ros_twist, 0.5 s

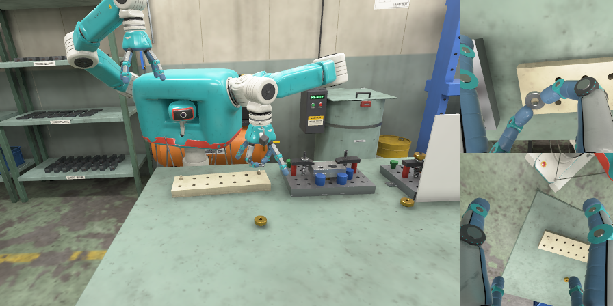R 352 40 320, 0 0 -100, 0 100 0, 126, tips 0 -73 123, 72 0 123, 0 72 123, -72 0 123. L 363 413 73, 0 0 -100, 91 -41 0, 17, tips 0 16 110, 86 0 116, 0 -15 111, -86 0 116. Base. Camera 1062 601 395, -87 -35 -36, -36 93 -4

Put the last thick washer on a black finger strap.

right_twist: {linear: {x: 0.000, y: 0.000, z: 0.000}, angular: {x: 0.00, y: 0.00, z: 0.00}}
right_gripper: {position: 0.126}
right_thumb: {thumb_x: 0.000, thumb_y: 0.000, thumb_z: 0.000}
right_index: {index_x: 0.000, index_y: 0.000, index_z: 0.000}
right_middle: {middle_x: 0.000, middle_y: 0.000, middle_z: 0.000}
right_ring: {ring_x: 0.000, ring_y: 0.000, ring_z: 0.000}
left_twist: {linear: {x: -0.030, y: 0.059, z: 0.091}, angular: {x: 0.00, y: 0.00, z: 0.00}}
left_gripper: {position: 0.014}
left_thumb: {thumb_x: 0.000, thumb_y: 0.000, thumb_z: 0.000}
left_index: {index_x: 0.000, index_y: 0.000, index_z: 0.000}
left_middle: {middle_x: 0.000, middle_y: 0.000, middle_z: 0.000}
left_ring: {ring_x: 0.000, ring_y: 0.000, ring_z: 0.000}
cmd_vel: {linear: {x: 0.000, y: 0.000}, angular: {z: 0.000}}
